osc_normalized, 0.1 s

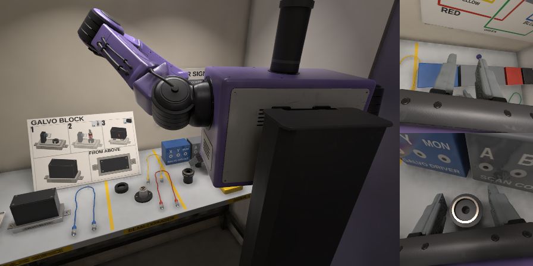R 554 90 28, 56 44 -71, 62 -78 0, 65. L 603 171 312, 74 -11 -67, 6 -97 23, 32. Base. Camera -433 288 627, 89 -19 -41, -19 -98 5

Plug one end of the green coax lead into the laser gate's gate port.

[0.000, 0.000, 0.000, 0.000, 0.000, 0.000, -0.38, 0.000, 0.000, 0.000, 0.000, 0.000, 0.000, 0.32, 0.000, 0.000, 0.000]
